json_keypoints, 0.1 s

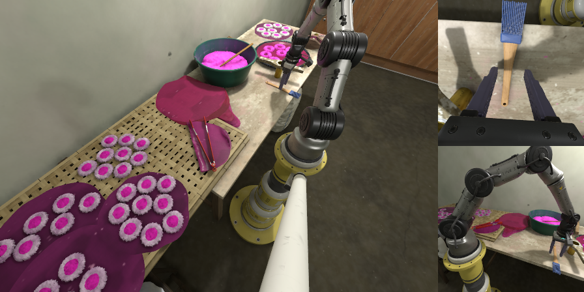R 229 -432 36, 1 0 -100, 5 100 0, 46. Camera 41 441 635, 33 -46 -82, -82 -58 0
{"arm": {"points": [227.8, -431.6, 155.6, 227.2, -464.8, 35.6, 230.2, -398.4, 35.6]}}

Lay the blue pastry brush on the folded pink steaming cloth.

{"arm": {"points": [229.8, -432.5, 149.6, 229.2, -465.8, 29.6, 232.2, -399.5, 29.5]}}
